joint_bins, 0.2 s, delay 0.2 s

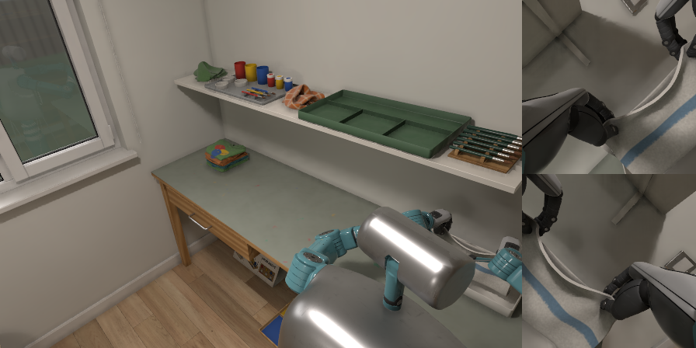R joints 92 29 -81 99 25 -69 71, 666 -77 985, 43 5 -90, 89 10 44, 0, tips 14 43 123, 21 56 126, 1 53 125. L joints 69 26 -49 102 17 -74 46, 667 118 983, 43 -5 -90, -90 10 -44, 0, tips 16 -42 123, 22 -58 126, 3 -55 125. Torso joints 232. Base. Camera -403 -229 1875, 53 67 -52, 75 -66 -9

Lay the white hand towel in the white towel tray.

125 125 123 118 124 136 130 0 128 128 128 128 128 128 128 128 128 123 128 126 122 123 137 129 0 128 128 128 128 128 128 128 128 128 129 128 128 128
